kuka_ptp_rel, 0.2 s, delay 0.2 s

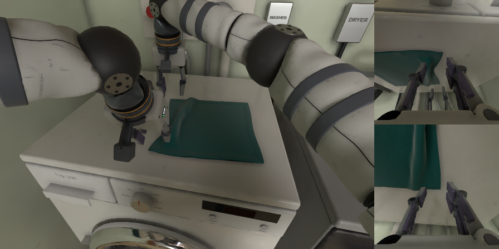R joints 122 26 89 42 -97 -92 51, 613 -310 902, 20 -14 -97, 59 81 1, 44. L joints 136 -4 78 86 -90 -58 53, 445 -167 902, 41 -33 -85, 67 75 3, 43. Torso joints 390. Camera 131 -48 1166, 68 -44 -59, -55 -84 0

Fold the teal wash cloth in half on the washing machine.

R: PTP_REL {A1 0.07, A2 0.37, A3 -0.26, A4 0.64, A5 -0.09, A6 0.48, A7 0.33}
L: PTP_REL {A1 -0.48, A2 -0.22, A3 0.15, A4 -0.40, A5 -0.70, A6 -0.16, A7 -0.01}
SET_torso({t1 -1.6})
